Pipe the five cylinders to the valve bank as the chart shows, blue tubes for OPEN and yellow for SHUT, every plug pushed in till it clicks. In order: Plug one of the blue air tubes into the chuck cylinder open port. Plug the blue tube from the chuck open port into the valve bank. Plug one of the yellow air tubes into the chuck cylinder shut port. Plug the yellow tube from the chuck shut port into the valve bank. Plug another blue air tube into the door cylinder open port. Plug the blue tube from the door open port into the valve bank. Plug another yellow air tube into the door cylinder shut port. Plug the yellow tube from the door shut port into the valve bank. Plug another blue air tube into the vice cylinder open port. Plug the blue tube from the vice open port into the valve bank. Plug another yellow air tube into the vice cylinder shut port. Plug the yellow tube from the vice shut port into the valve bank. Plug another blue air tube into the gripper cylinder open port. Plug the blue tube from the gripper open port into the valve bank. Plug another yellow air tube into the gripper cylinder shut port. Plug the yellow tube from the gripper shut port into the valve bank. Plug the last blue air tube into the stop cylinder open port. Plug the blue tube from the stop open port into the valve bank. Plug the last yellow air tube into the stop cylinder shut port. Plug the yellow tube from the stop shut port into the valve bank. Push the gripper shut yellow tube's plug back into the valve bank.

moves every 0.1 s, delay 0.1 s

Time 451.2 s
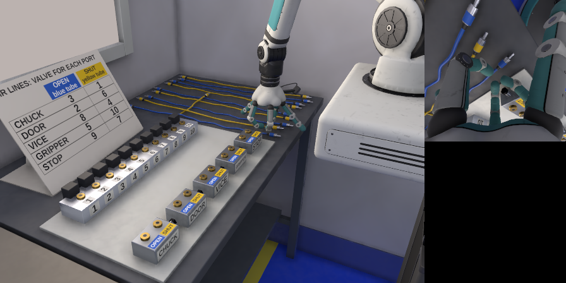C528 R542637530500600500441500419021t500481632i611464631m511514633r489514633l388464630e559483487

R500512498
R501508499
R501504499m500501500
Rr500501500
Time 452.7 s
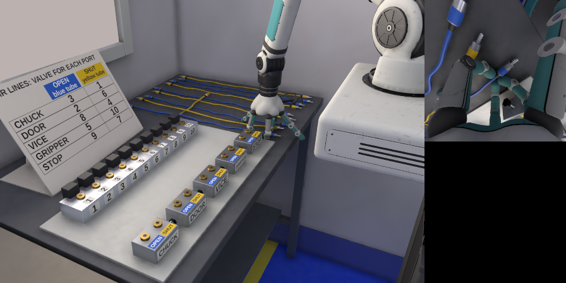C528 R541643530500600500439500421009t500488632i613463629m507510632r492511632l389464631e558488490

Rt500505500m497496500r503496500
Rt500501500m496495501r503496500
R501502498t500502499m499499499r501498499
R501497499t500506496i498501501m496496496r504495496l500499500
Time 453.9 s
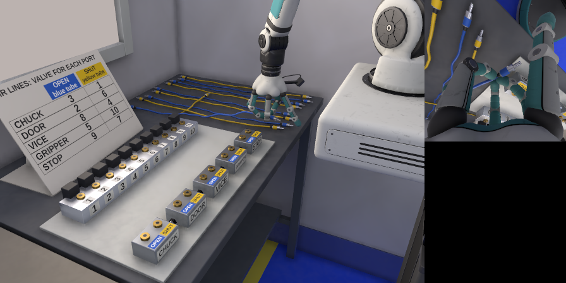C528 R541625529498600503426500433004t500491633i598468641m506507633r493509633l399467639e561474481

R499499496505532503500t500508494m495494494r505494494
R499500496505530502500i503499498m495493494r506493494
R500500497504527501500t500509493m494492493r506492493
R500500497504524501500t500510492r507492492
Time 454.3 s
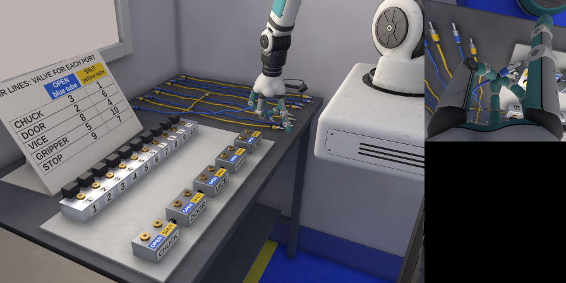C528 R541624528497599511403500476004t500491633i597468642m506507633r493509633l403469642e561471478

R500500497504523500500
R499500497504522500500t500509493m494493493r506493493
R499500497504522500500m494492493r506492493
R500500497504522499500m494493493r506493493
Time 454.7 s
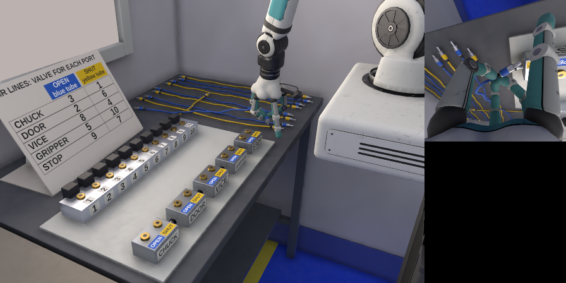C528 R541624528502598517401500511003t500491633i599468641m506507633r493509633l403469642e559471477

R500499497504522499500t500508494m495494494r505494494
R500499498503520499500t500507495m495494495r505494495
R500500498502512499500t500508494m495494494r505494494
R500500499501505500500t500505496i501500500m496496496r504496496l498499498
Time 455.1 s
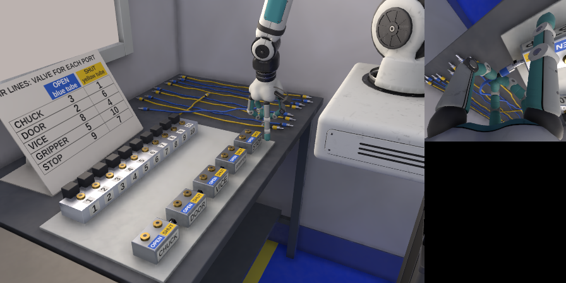C528 R540625527510597521409500542003t500491633i599468641m506507633r493509633l403469642e555471475

hold
Rl497499498
Ri499500501
Ri498501501
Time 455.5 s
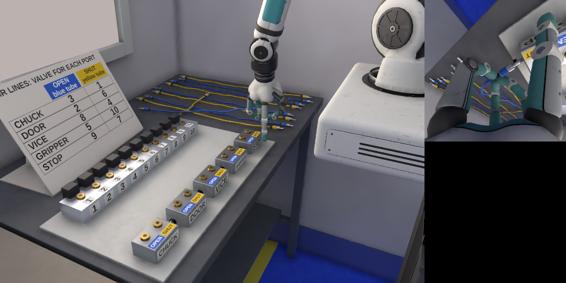C528 R540625527511597521411500546004t500491633i599468641m506507633r493509634l405469643e555472475

R501501499500501500500
R502509499502502500500i499500500
R502516499503503499500i498501501r503496496
R502515499i497501502
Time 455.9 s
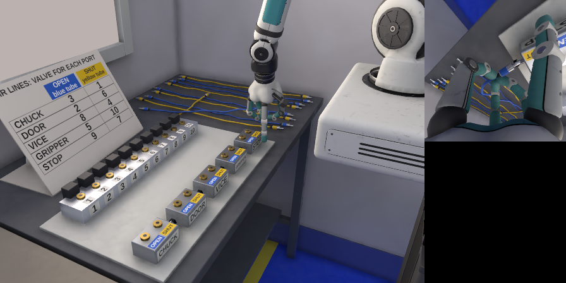C528 R541627527511597522412499547004t500491633i596469642m506507633r493509634l403468642e554473476

R501509498m497496497l497499498
R499504495t500505497
R497500492i500500499
R497497493499501501500
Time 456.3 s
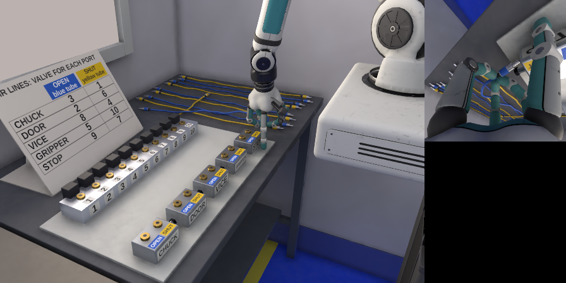C528 R541632526512597523412500548004t500491633i594470644m506508633r493509633l401468641e552476478

R498495495498500501500t500504497m497496497r503496497l498499499
R497493495497500501500t500505496i499500500
R496491494496500502500i498501501m497495496r504495496l499500499
R496489495495499503500t500506495i497501502m496495495l500500499
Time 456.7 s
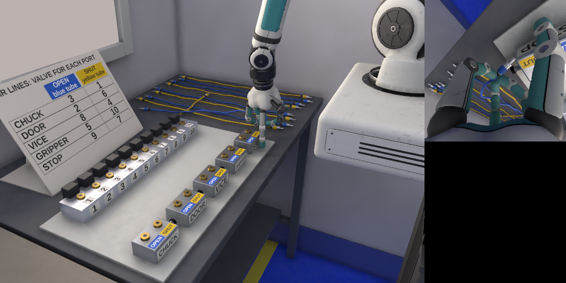C528 R539630525511597520413500549004t500491634i594470643m506508634r493509633l400467640e552475477

R496489494494499503500i497501502r504494496
R494489493494499503500t500507494m496495495l498499499
R493490491493499503500i498500501
R494493490493499504500l497499498
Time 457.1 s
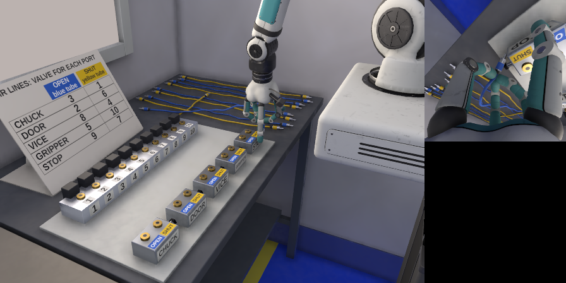C528 R537625522507599513412500548003t500490634i591471645m505507633r494509632l403469642e554472475

R494494489494499504500
R494496488494500504500
R494497488494500503500
R497498493496499502500
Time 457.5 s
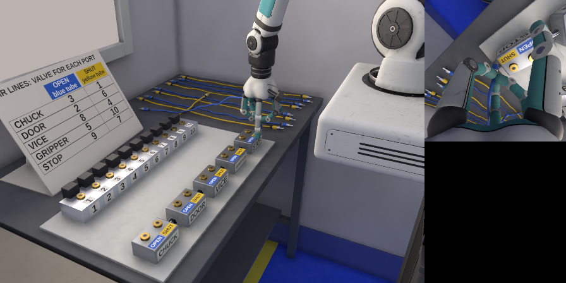C528 R533623517502600503412500547001t500490634i590471645m505504631r495509632l400467640e555470474

hold
hold
hold
Rt500508493i501500499m496498497r503494496
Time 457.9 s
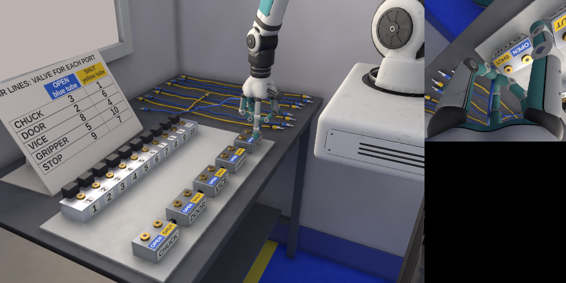C528 R533623516500600500411500546001t500491634i590471645m505504631r495509632l400467640e556470474

R501498500t500513488i503499498m493494493r506490492l498500499
R503490502t500517484i502500499m491491489r508487489l499500499
R505480505500499500500i501500500r508487489
R504470504500495500500i499501501
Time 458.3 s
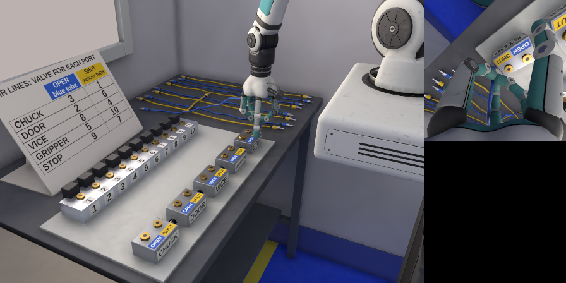C528 R533621516500600500411500546000t500492633i591470644m504502630r495508631l400468640e556469473

R502462501500491500500i498501501l499499499
R499453497500487500500
R498445495500484500500i498500501
R497441492500482500500
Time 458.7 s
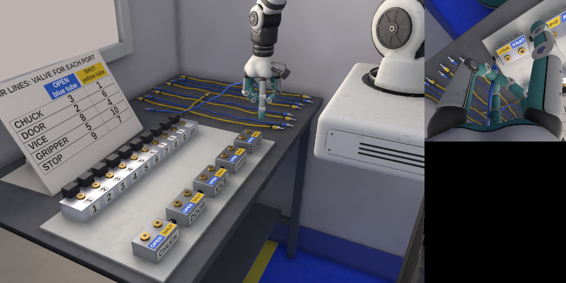C528 R534605517500600500406500534000t500492633i590471645m504502630r495508631l404468642e562460464

R497440491500481500500
R495441489500480500500
R493442487500479500500
R492444483500478500500
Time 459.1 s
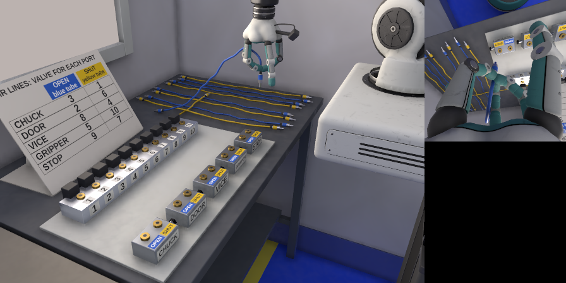C528 R532579513500600500400500505000t500492633i589471645m504502630r495508631l404468642e570449447

R490447479499478500500
R485457474499480500500
R480470469500483500500
R475487463500488500500
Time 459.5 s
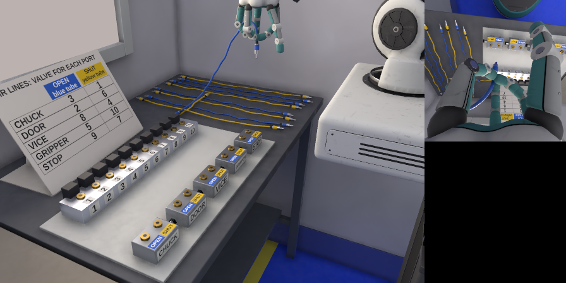C528 R527556504500600500404500473000t500492633i589471645m504502630r495508631l404468642e577443431

R471501458499491500500
R466511459499494500500
R463519462499496500500
R461526469
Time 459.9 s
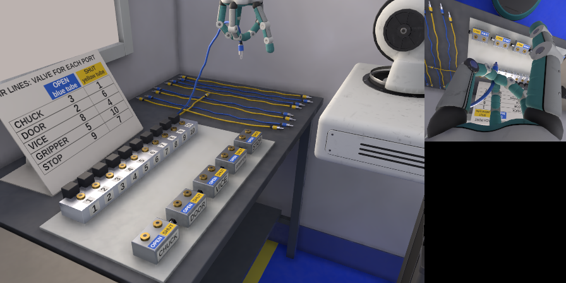C528 R514555486500600501409501459000t500492633i589471645m504502630r495508631l404468642e578443425

R459531475500499501500
R457534479
R457536480
R457536480
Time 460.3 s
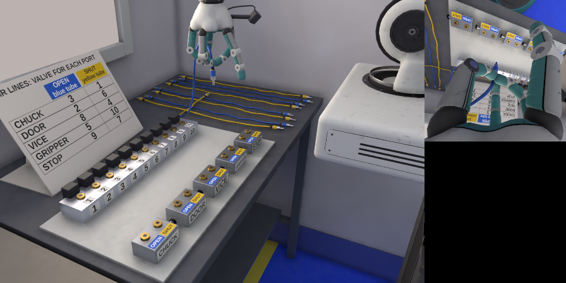C528 R496568474501600501410501456000t500492633i589471645m504502630r495508631l404468642e565445430

R458534478
R461530472
R465525465
R468520458
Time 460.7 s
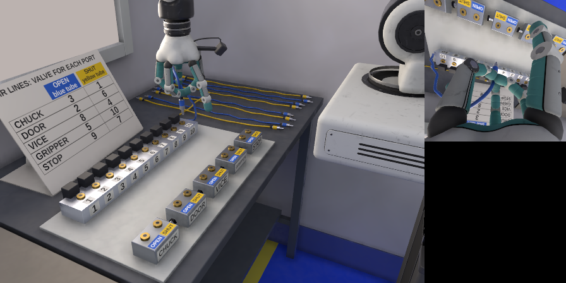C528 R477583463501600500410501456000t500492633i589471645m504502630r495508631l404468642e547453433

R471517453
R472515451
R473514450
R479514449501500501500
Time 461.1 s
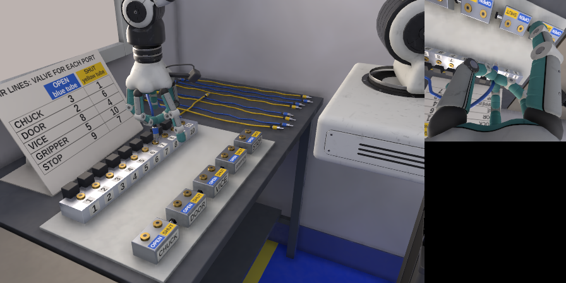C528 R463591442501600501410501456000t500492633i589471645m504502630r495508631l404468642e536458427

R487515448503500501500
R498515447505500501500
R507516446507500501500
R513516447509500501500m491492490
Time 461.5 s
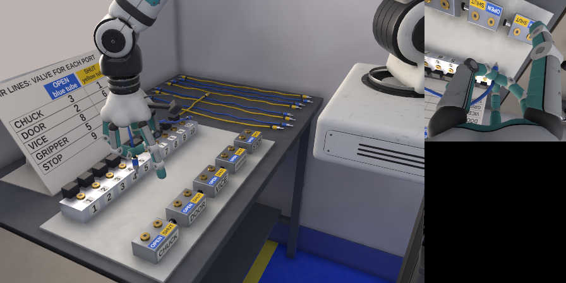C528 R457598419500600506410503456000t500492633i589471645m505502630r495508631l404468642e529463416

R516518450509500501500
R513518460507500501500
R510518472505501500500
R506519485503501500500
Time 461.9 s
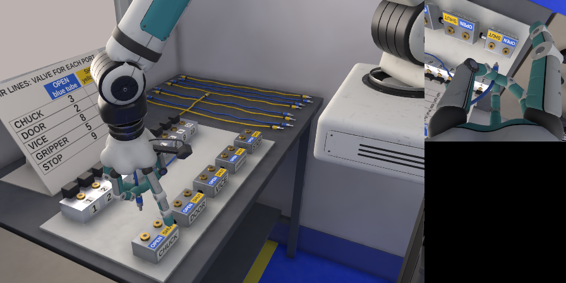C528 R462606398499598519410508457000t500492633i589471645m505502630r495508631l404468642e527467402

R503518495
R502511499
R502503500
hold
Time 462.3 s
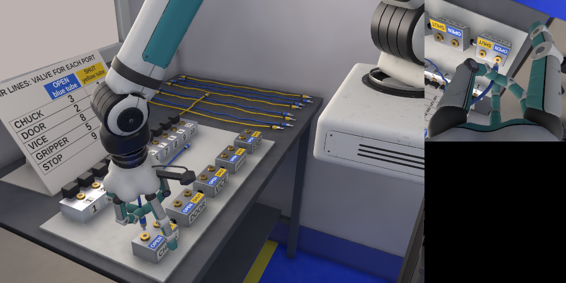C528 R463614394500598522410509458000t500492633i589471645m505502630r495508631l404468642e523471398

hold
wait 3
R501499501
R502499502
hold
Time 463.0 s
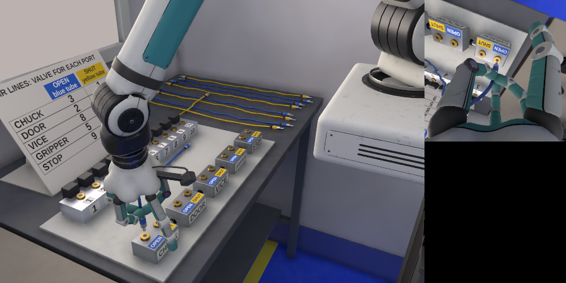C528 R463614394500598522410509458000t500492633i589471645m505502630r495508631l404468642e523471398

hold
hold
R501503503497502502500
R501507505493503503500
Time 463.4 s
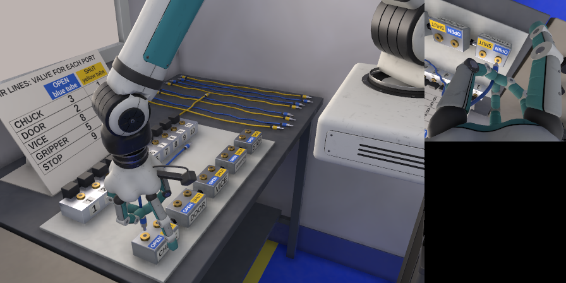C528 R463614394499598521409508458000t500492633i589471645m505502630r495508631l404468642e523471398

R502506505494502502500
R501505502
R501505500
R501505500
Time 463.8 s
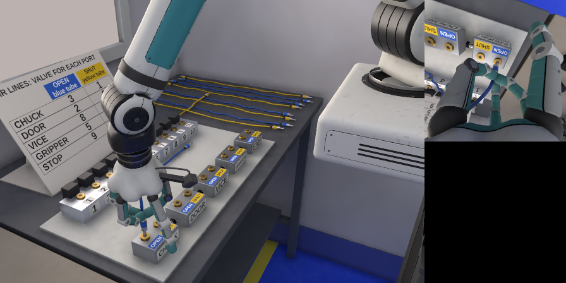C528 R463617395497599515408504460000t500492633i589471645m505502630r495508631l404468642e522472401

R502505501
R502505501
hold
R501502501
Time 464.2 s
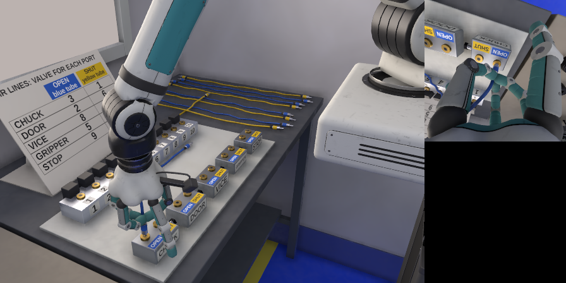C528 R463620395497599515408503460000t500492633i589471645m504502630r495508631l404468642e521473401

hold
R502501501
hold
hold
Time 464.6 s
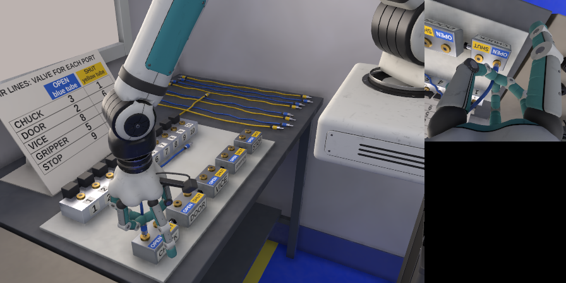C528 R463620395497599515408503460000t500492633i589471645m504502630r495508631l404468642e521473401

R502504501
R502507501
R502508501
R502509501
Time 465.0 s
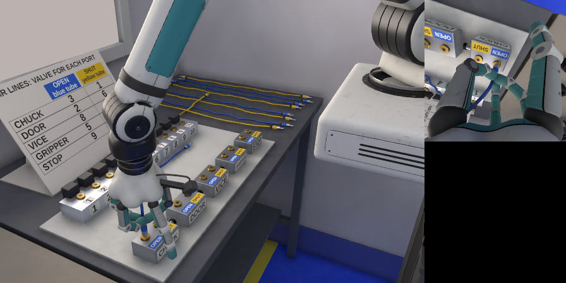C528 R463621395497599515408503460000t500492632i589471645m504502630r495508630l404468642e521474400

R503511501
R503512501
hold
R502507502t500515487
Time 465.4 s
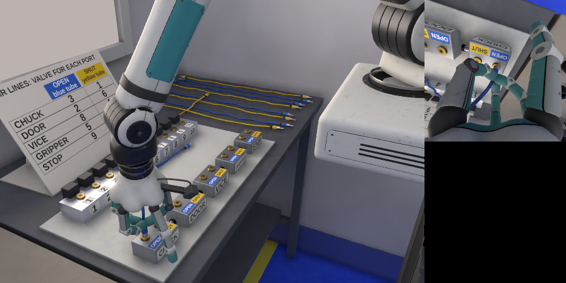C528 R464623395497599515408503460000t500493632i589471645m504502630r495508630l403468642e519475400

hold
hold
R502503501
R501499501
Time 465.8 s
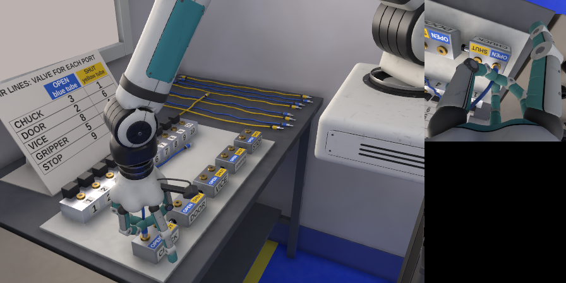C528 R464622395497599515408503460000t500493632i589471645m504502630r495508630l403468642e519475400

R501497502
R501495502
R501496501
hold
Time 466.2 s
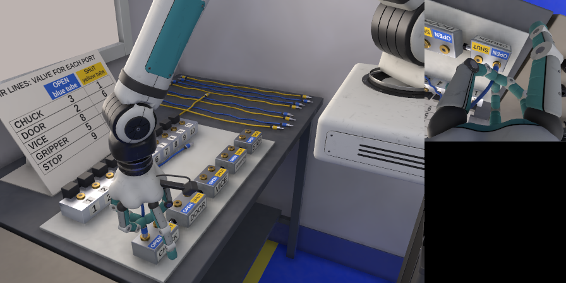C528 R463621395497599515408504460000t500493633i589471645m504502631r495508631l403468642e520474400

R501498501t500515485
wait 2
Rt500513487i502500499m492493490r507489491l496499497
R501498501t500504493i511497494m498501496r502496496
Rt500493499i519494488m504509501r496504501l489497492
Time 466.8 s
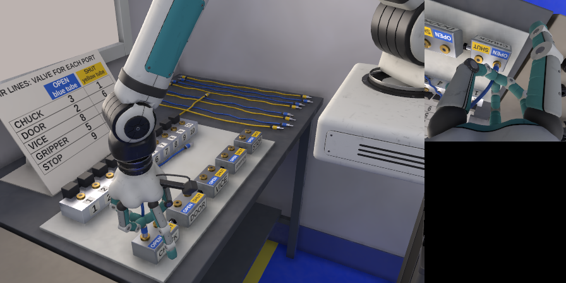C528 R463621395497599515408504460000t500493633i589471645m505502631r495508631l403468642e521474400

Rt500489501i517494488m506512502r494507502l483495487
R501497500t500489501i512496491m505511503r495507502
Rt500494501i508497493r497504501l492498493
Rt500499500l496499496
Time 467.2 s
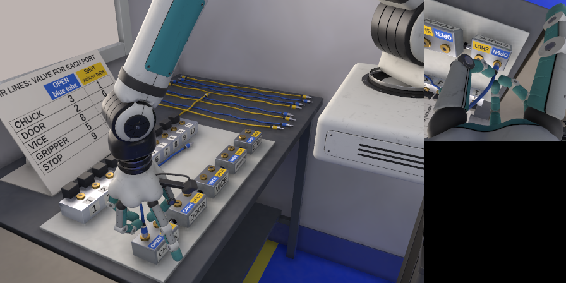C528 R463620396497599515408503460017t500483633i608465633m509512632r490514632l391464632e521474401

hold
Ri501500499
R502497501l497499497
R502493503498500500500
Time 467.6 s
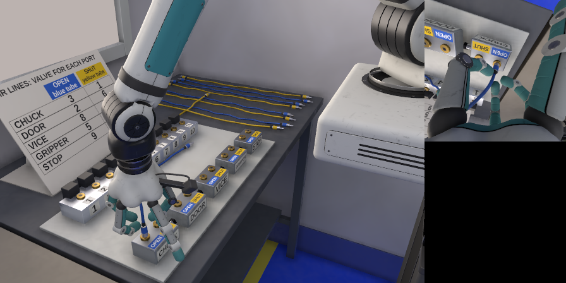C528 R463620395497599515408504460021t500481633i612463629m511515633r489515633l390464631e521474400

R503488506496500501500
R506484512492500501500
R509481518486499502500
R511478526484499503500
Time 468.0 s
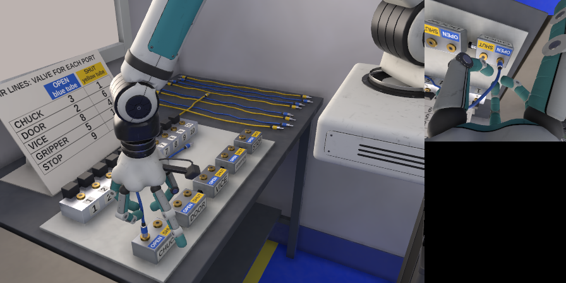C528 R465615399496600505408499460021t500481633i613463629m511515633r489515633l388464631e524469405

R515473534487500503500
R519470539491503502500
R522470542498509499500
R520474542504517497500
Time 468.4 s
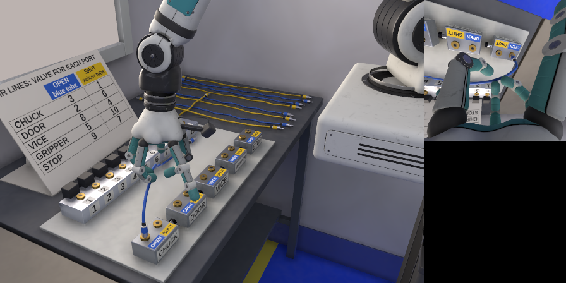C528 R471603414492599488407489465022t500481633i613463629m511515633r489516633l388464630e534459418

R514483537507526496500
R509491531507533495500
R503497525507538496500
R500502520506540497500
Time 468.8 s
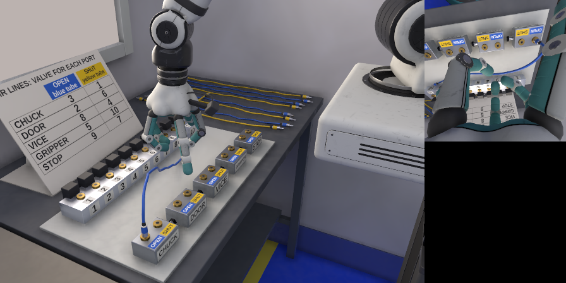C528 R476596429496600499400496506022t500481633i613463629m511515633r489515633l388464630e542454422

R499504518506542497500
R498503519506543497500
R499503520505544497500
R499504520504545496500
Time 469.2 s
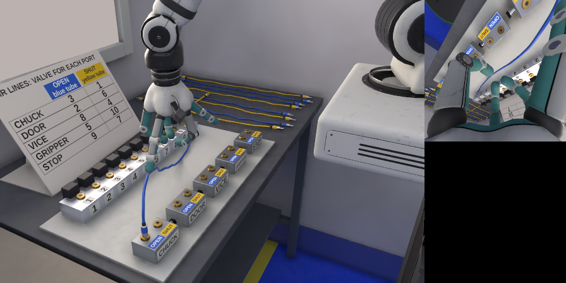C528 R475598438504600508424497565022t500481633i613463629m511515633r489515633l388464630e538456424

R499504520503545495500
R498504520502544495500
R499504520501544495500
R499503521500544495500
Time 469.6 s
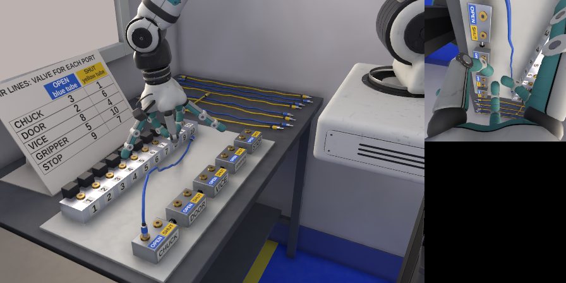C528 R475600447517598505482498598022t500481633i613463629m511515633r489515633l388464630e532462428

R499503521499544495500
R499504521498544495500
R500504521497544496500
R500504521497544496500
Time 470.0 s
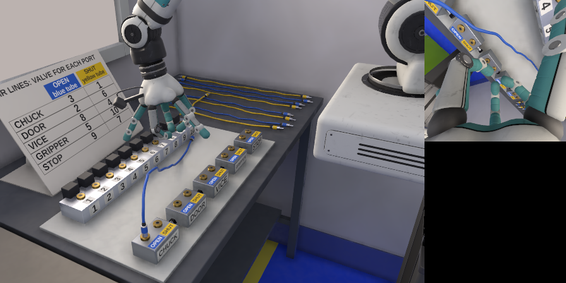C528 R474602455523597489549498587022t500481633i613463629m511515633r489515633l388464630e527468437

R500503521496544497500
R500504520495544498500
R501504521495544499500
R501504521495544499500
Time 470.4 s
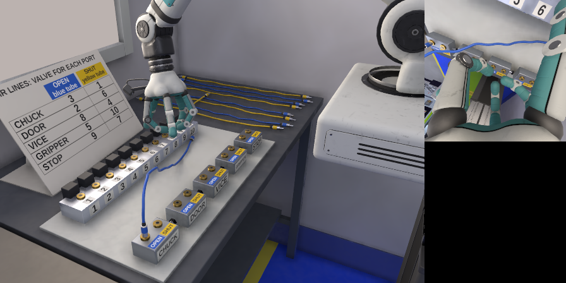C528 R473604464513594469593499537022t500481633i613463629m511515633r489515633l388464630e527472448

R501503520494544501500
R501504520494543502500
R501509521496536502500
R501515520497528502500
